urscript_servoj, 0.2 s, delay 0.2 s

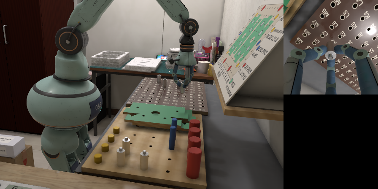R joints -9 28 104 -2 44 -97, 484 78 988, 0 -1 -100, -31 95 -1, 15, tips 0 -16 145, 14 8 146, -12 7 145. Torso joints 320. Base. Camera 500 -1054 1311, -17 93 -32, 98 19 3
servoj([-0.1628, 0.4939, 1.8202, -0.0282, 0.7622, -1.7010])
rq_move(228)
set_thumb([0.000, -0.016, 0.145])
set_index([0.014, 0.008, 0.146])
set_middle([-0.012, 0.007, 0.145])
set_torso([0.320])
set_base([0.000, 0.000, 0.0000])

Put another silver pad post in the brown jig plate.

servoj([-0.3009, 0.5794, 1.7111, -0.0300, 0.7857, -1.5624])
rq_move(216)
set_thumb([0.000, 0.010, 0.127])
set_index([-0.019, -0.014, 0.117])
set_middle([0.020, -0.011, 0.118])
